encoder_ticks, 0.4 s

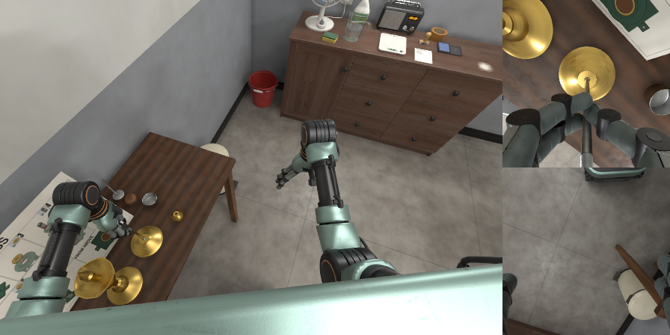R joints 13 -5 94 -5 -107 -90, 482 -206 1018, 0 0 -100, 0 100 0, 126, tips 0 -75 146, 12 74 147, -12 74 147. L joints -3 26 96 27 -92 -163, 401 377 954, 0 -2 -100, 97 24 -1, 0, tips 0 6 145, 12 -3 145, -12 -9 147. Torso joints 945. Base. Camera 122 -4 1693, 53 -5 -84, -10 -100 0
2193,1988,3118,1987,832,1020,126,0,-75,146,12,74,147,-12,74,147,2011,2348,3139,2356,1000,189,0,0,6,145,12,-3,145,-12,-9,147,945,0,0,2048

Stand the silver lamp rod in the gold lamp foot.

2193,1987,3119,1986,832,1019,126,0,-75,146,12,74,147,-12,74,147,2004,2338,3155,2336,994,584,16,0,17,146,12,-15,147,-12,-16,147,945,0,0,2048
